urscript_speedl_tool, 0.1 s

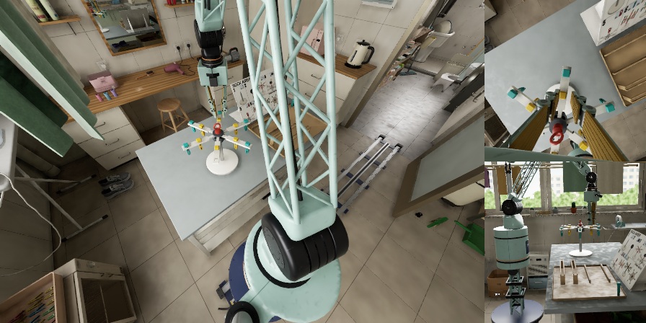R -122 516 731, 1 100 -1, 100 -1 5, 31. Base. Camera 1643, 0 79 61, 100 0 0

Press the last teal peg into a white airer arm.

speedl(in_tool([0.120, 0.165, 0.002, 0.01, -0.10, -0.64]), a=5)
rq_move(206)
set_base([0.000, 0.000, 0.00])
